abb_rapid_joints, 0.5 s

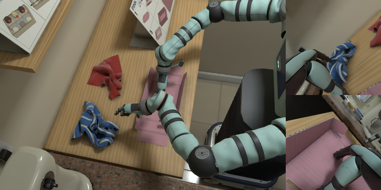R joints 70 31 -73 70 117 -55 -33, 515 0 12, 1 3 -100, 5 100 3, 81, tips 13 -9 102, 18 89 104, 4 89 105. L joints 77 49 -84 91 44 -76 117, 634 182 93, 33 7 -94, -92 -19 -33, 61, tips 13 11 103, 12 -89 103, 6 -37 63. Torso joints 286. Base. Camera 384 588 1038, 19 -47 -86, -97 -22 -9
T_ROB_R: MoveAbsJ [70.2,30.9,-73.3,70.3,117.0,-55.4,-32.9], vmax, fine, tool0;
T_ROB_R: g_MoveTo 80.6;
T_ROB_R: Set_thumb [13.0,-8.7,102.4];
T_ROB_R: Set_index [17.8,89.1,104.2];
T_ROB_R: Set_middle [3.6,89.4,105.0];
T_ROB_L: MoveAbsJ [77.1,48.8,-84.3,90.9,44.3,-75.7,116.6], vmax, fine, tool0;
T_ROB_L: g_MoveTo 61.0;
T_ROB_L: Set_thumb [12.5,10.7,103.2];
T_ROB_L: Set_index [12.4,-89.0,103.5];
T_ROB_L: Set_middle [5.6,-36.9,62.5];
Set_torso [286.4];
Set_base [0.0,0.0,0.0];

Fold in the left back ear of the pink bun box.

T_ROB_R: MoveAbsJ [70.0,29.8,-73.9,68.6,117.2,-56.4,-33.5], vmax, fine, tool0;
T_ROB_R: g_MoveTo 69.9;
T_ROB_R: Set_thumb [9.9,-5.8,102.4];
T_ROB_R: Set_index [17.8,89.0,104.3];
T_ROB_R: Set_middle [6.6,83.5,107.6];
T_ROB_L: MoveAbsJ [75.3,40.6,-84.7,73.3,42.1,-71.4,116.6], vmax, fine, tool0;
T_ROB_L: g_MoveTo 61.3;
T_ROB_L: Set_thumb [12.9,10.2,103.5];
T_ROB_L: Set_index [12.5,-89.1,103.5];
T_ROB_L: Set_middle [5.6,-37.1,62.0];
Set_base [0.1,0.0,0.0];
